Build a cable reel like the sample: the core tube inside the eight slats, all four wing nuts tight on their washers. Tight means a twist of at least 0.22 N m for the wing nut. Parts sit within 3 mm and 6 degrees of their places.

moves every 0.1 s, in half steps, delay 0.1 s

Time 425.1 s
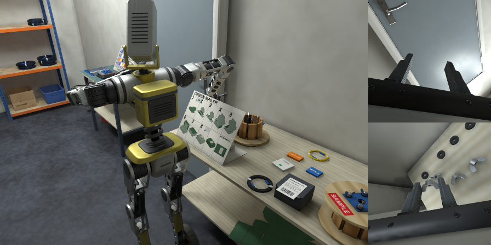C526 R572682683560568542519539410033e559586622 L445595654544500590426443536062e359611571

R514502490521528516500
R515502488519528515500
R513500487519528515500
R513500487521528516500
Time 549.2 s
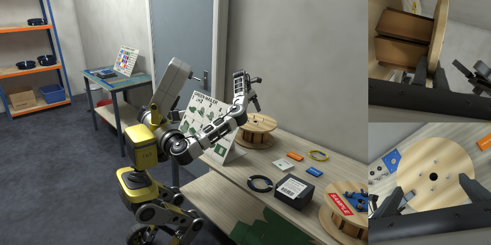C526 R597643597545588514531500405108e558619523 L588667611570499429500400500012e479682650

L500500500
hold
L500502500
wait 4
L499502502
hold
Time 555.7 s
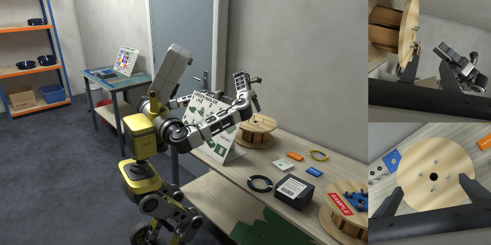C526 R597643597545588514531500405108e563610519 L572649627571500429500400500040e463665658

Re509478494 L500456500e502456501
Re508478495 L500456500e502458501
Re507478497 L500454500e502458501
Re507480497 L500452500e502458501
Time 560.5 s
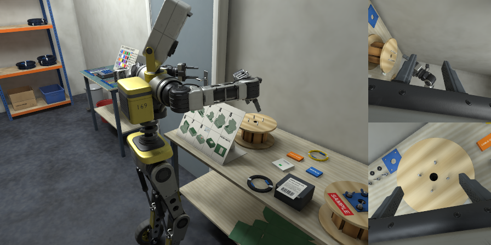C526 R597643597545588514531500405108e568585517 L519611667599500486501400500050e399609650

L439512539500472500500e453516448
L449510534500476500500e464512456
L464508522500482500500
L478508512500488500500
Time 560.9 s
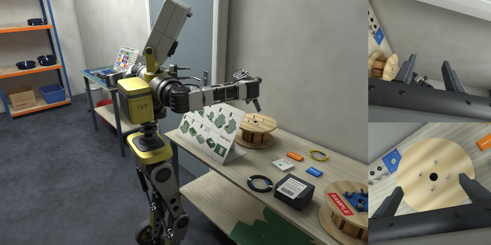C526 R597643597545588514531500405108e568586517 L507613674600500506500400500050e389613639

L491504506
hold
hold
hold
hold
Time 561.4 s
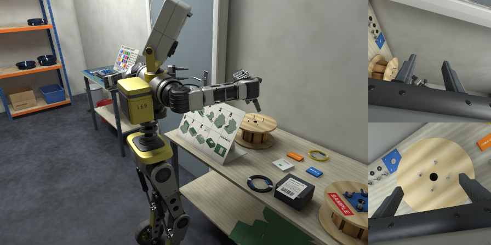C526 R597643597545588514531500405108e568586517 L505614676600500509500400500050e387614636

R499500497 B500500501
hold
R501498498 L497500501 B500500502
R502498497 L494500501 B500500504
R502500497500502500500 L494500501500498500500 B500500505
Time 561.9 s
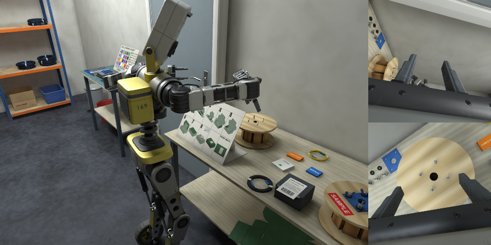C526 R597643597545588515531500405108e568586517 L504614676600500510500400500050e386614635

R503500495 L496500502 B500500505
R505500492500502500500 L497500501 B500500506
R505500489500502500500 L496500502 B500500507
R505500489500502500500 B500500507
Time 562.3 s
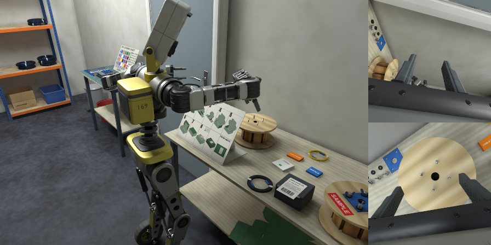C526 R597643598545588515532500405108e569586518 L501614677599500512500400500050e384614633

R506500487500502500500 L496500502 B500500508
R506500487500504500500 L497500501 B500500509
R505500484 L494500501498498499500 B500500510
R506500483500504500500 L494500501 B500500511
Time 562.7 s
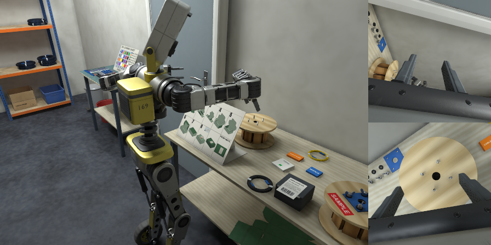C526 R596643599545588515532500405108e570586519 L497614678599500515500400500050e382614631

R509500482500504500500 L496500500 B500500512
R510500480500504500500 L497500501 B500500513
R510500478500504500500 L497500501 B500500513
R511500476500504500500 L497500501502498501500 B500500514
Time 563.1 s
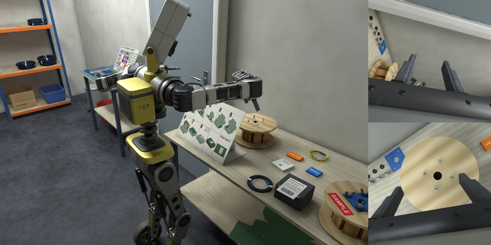C526 R596643600544588516533500406108e571586519 L490614680598500519500400501050e378614627

R512500474500506500500 L497500501 B500500514
R512500474500506500500 L497500501 B500500515
R510500473500506500500 L496500502 B500500516
R511500472500506500500 L496500502 B500500517
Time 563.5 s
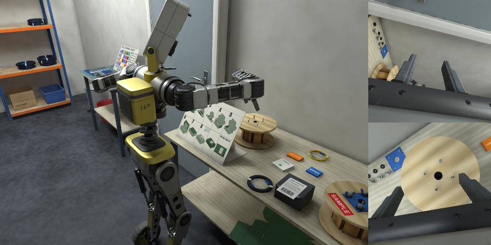C526 R596643600544588516533500406108e573586520 L484614681597500524500400500050e374614623

R514500471500506500500 L497500501 B500500517
R515500469500506500500 L497500501 B500500518
R514500467500508500500e505492477 L497500501 B500500519
R514500467500508500500 L496500500498498499500 B500500519
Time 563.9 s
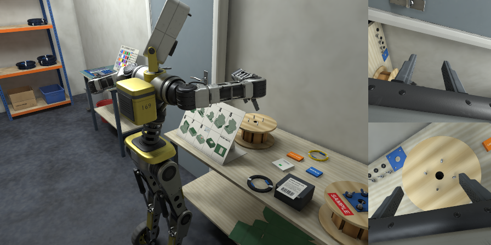C526 R595643601544588516534500406108e576586520 L475614682596500529500400500050e370614619

R514500467499506502500 B500500520
R517500463499506502500 L498500499 B500500520
R517500463500508500500 L497500501 B500500521
R518500461498510499500 B500500521
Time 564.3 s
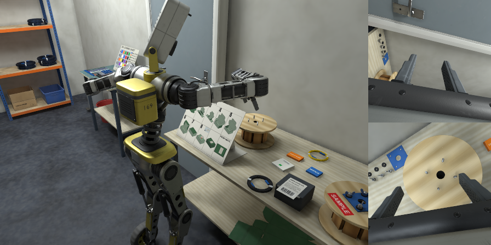C526 R595643602544588516534500406108e578584521 L466614683593500536500400501050e365614612

R516500460498508499500 L497500501 B500500522
R519500460500508500500 B500500522
R519500460500508500500 L498500499 B500500523
R519500460500508500500 L498500499 B500500523
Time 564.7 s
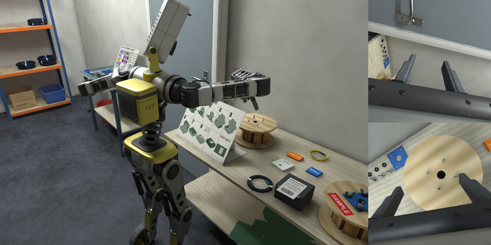C526 R595643602544588516535500406108e580585522 L456614683591500542500400501050e360614606

R520500458500510500500 L497500501 B500500523
R519500455500510500500 L499500502502498501500 B500500524
R519500455500510500500 L500500500 B500500524
R519500455500510500500 L498500499 B500500524
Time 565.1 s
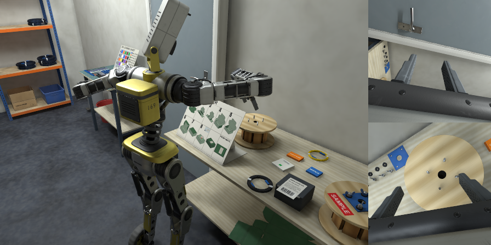C526 R594643603544588517535500406108e583585523 L445614683587500549500400500050e355614598

R521500456500510500500e504494460 B500500525
R522500455500510500500 B500500525
R520500454500510500500 L498500499 B500500525
R522502452497510501500 B500500525
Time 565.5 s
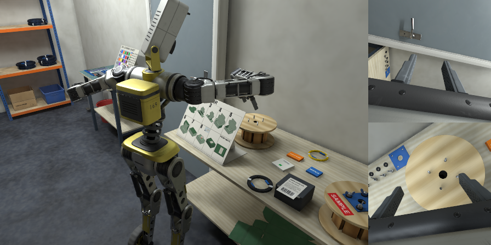C526 R594643603544588517535500406108e585584524 L434614681583500555500400500050e351614590

R520500454500508500500 B500500526
R522500452500510500500 B500500526
R522500452500510500500 B500500525
R523500453500510500500 B500500525
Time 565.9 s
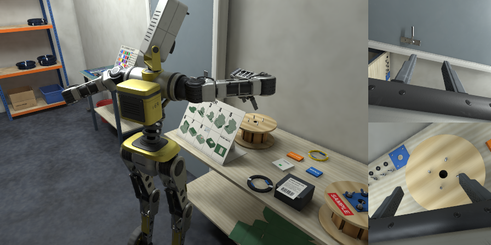C526 R594643603544588517535500406108e587585525 L423614679579500562500400500050e348614582

R524500451500510500500 B500500526
R522500452500510500500 L499500502 B500500526
R522500452498510499500 B500500526
R522500452498510499500 L500500500 B500500526
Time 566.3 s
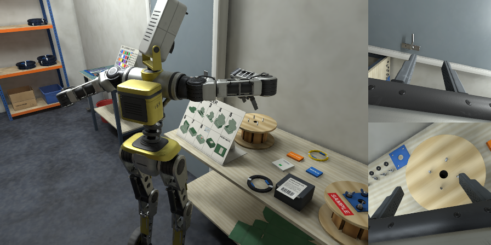C526 R594643604544588517536500407108e588586525 L412614676574500567500400500050e345614573

R522500452500512500500 B500500525
R524500451500512500500 B500500525
R524500451499510502500 B500500525
R522500452499510502500 B500500525
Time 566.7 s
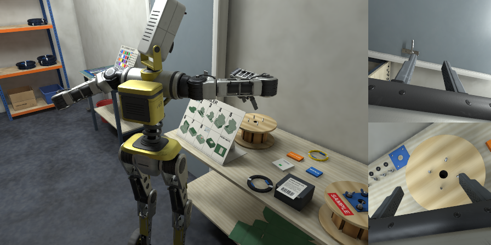C526 R594643604544588517535500406108e589586525 L402614672568500573500400500050e342614564

R520500454500510500500 B500500525
R520500454500510500500 B500500525
R522500455500510500500 L502500501 B500500525
R522500455500510500500 B500500524
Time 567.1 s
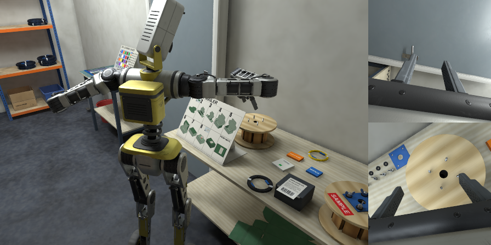C526 R594643604544588517536500407108e589587525 L392614667563500578500400500050e341614555

R522500455500510500500 B500500524
R520500454500510500500 L502500501 B500500523
R520500454500510500500 B500500523
R520500454498508499500 L502500501 B500500523
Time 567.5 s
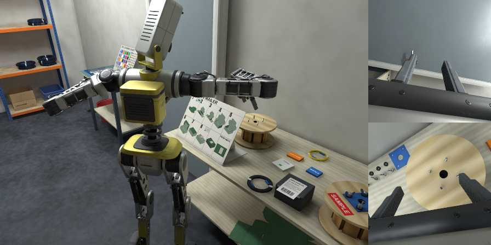C526 R594643603544588517535500406108e589588525 L384614662557500582500400500050e340614547

R521500456498508499500 B500500523
R520502458500510500500e491510459 L502500501 B500500522
R520502458500510500500e489510457 L503500502 B500500521
R520500458500508500500e488510459 B500500521
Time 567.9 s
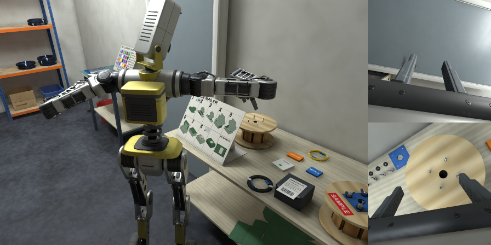C526 R594643603544588517535500406108e588589525 L376614657551500586500400500050e339614539

R519498460500508500500e488508459 L502498501500502500500 B500500521
R518500461500508500500 L502500501 B500500520
R518500461500508500500 B500500519
R518500461500508500500 L503500502 B500500518
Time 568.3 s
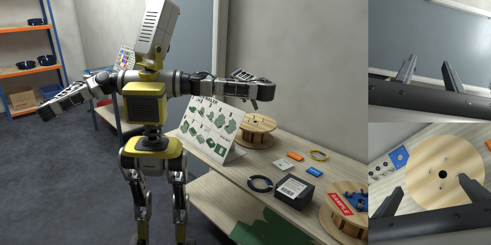C526 R594643603544588517535500407108e587591524 L369614652547500588500400500050e339614532

R517500463500508500500 B500500518
R516500465500508500500 L502500501 B500500518
R516500468500508500500 B500500517
R516500468498508499500e489510469 L502500501 B500500516
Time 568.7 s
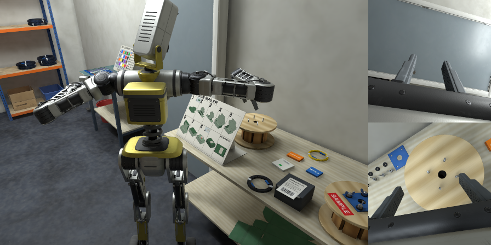C526 R594643603544588517535500406108e585591523 L363614648542500591500400500050e339614526

R516500468498506499500 L502500504 B500500516
R512500470500506500500 L502500504500502500500 B500500515
R512500470500506500500 L503502502 B500500514
R513500473500506500500 L503500502 B500500513
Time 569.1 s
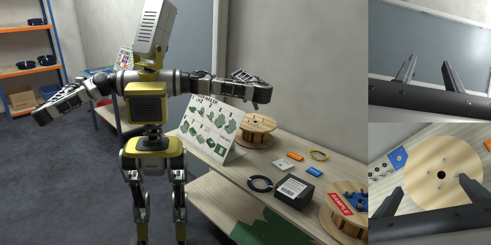C526 R594643602544588516535500406108e583593522 L359614644539500592500400500050e340614521

R513502473500506500500 L503500502 B500500513
R512502474500506500500 L502500504 B500500512
R511500476500506500500 B500500511
R510500478e489508481 L503500502500502500500 B500500510
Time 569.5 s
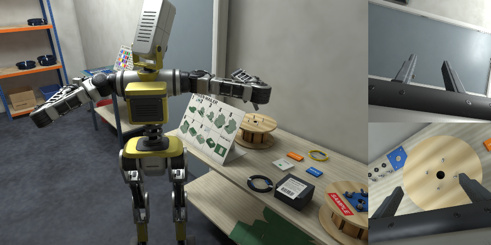C526 R595643601544588516534500406108e581593521 L356614640535500594500400500050e340614517

R510500478500504500500 L503500502 B500500510
R510500480500504500500 L502500504 B500500509
R509500482500504500500 L501500503 B500500508
R508500484500504500500 L503500502 B500500507
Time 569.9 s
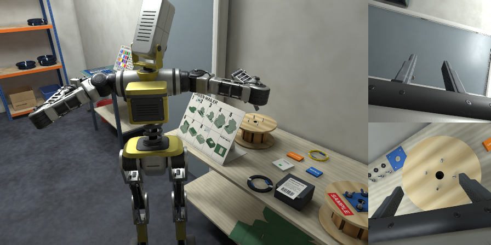C526 R595643601544588516534500406108e580594520 L353614638533500594500400500050e341614515

R506500483500504500500 L503500502 B500500506
R507500485 L502500504500502500500 B500500505
R505500489500502500500 L502500504 B500500504
R504500491 L503500502 B500500504
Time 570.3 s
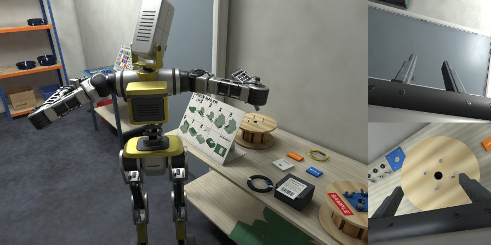C526 R596643600544588516533500406108e578594519 L352614637533500595500400500050e341614513

R503500492500502500500 L503500502
R504500493 L503500502 B500500502
R503500495500502500500 L502500504
R502500497
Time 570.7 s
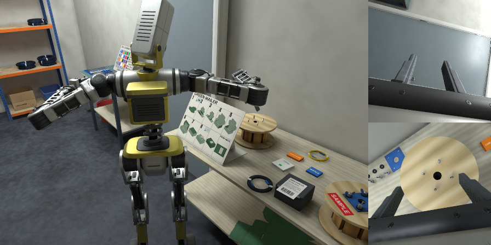C526 R596643599545588516533500406108e578594519 L352614637532500595500400500050e341614513

R502500497 L501500503500502500500
R502500497 L503500502
hold
hold
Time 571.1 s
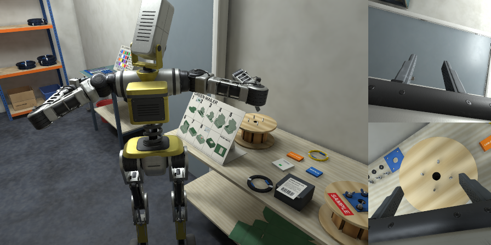C526 R596643599545588515532500405108e577594518 L353614637533500595500400500050e340614513

hold
B500500504
B500500516
B500500534
R499500502 L498500499 B500500551
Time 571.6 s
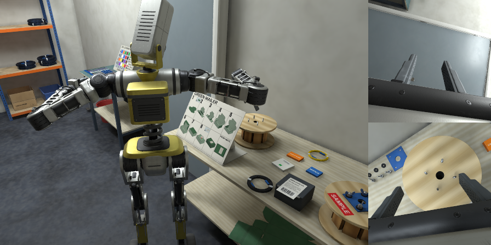C526 R594643603544588517535500406108e577594520 L350614634530500595500400500050e341614511

R498500503 L497500498 B500500560
B500500562
B500500556
B500500543
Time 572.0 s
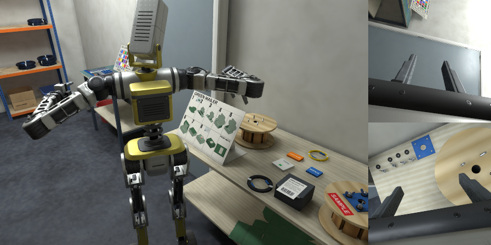C526 R581643626540588524551500414108e579593541 L334614613513500599500400500050e347614492

R501500498 B500500525
L502500501
R502500497 L502500504
R501500498
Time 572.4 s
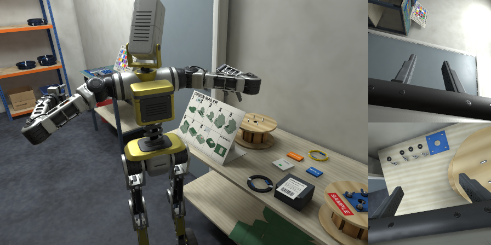C526 R575643633539588527557500418108e578593551 L330614605506500600500400500050e352614482

hold
hold
Re501490498 L500500500
Re503468499
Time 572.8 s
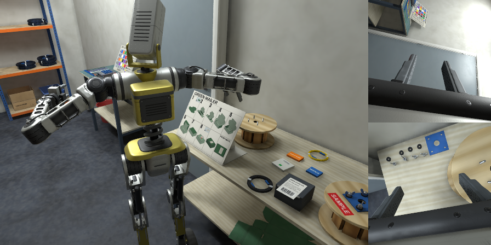C526 R575643633539588527556500417108e578593550 L330614605506500600500400500050e351614483

Re502450501
Re500446507
Re499432509
Re498438511
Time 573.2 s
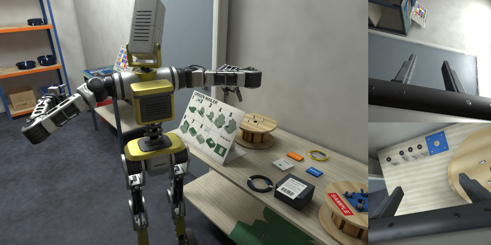C526 R575643633539588527556500417108e579586551 L330614605506500600500400500050e351614483

Re496448509
Re494446513
Re491448513
Re489448514
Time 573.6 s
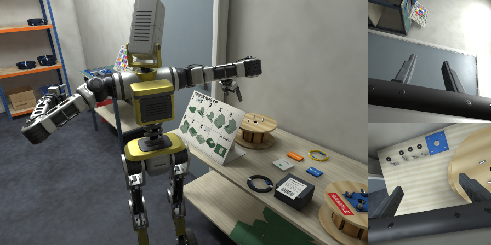C526 R575643633539588527556500417108e578573554 L330614605506500600500400500050e351614483

Re487448516
Re486448517
Re484448521
Re483450522
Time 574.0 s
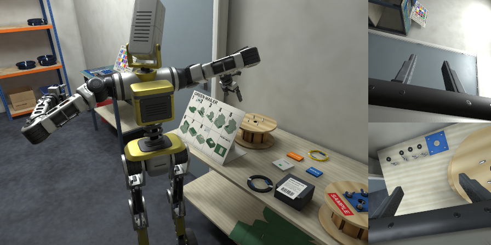C526 R575643633539588527556500417108e575562557 L330614605506500600500400500050e351614483

Re487466516
hold
hold
hold
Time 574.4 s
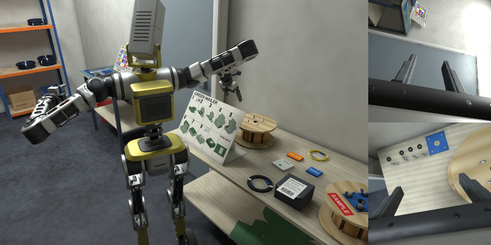C526 R575643633539588527556500417108e573555561 L330614605506500600500400500050e351614483

R503502499499504502500
R504502500501510503500
R507502504500516504500
R508504505501522506500
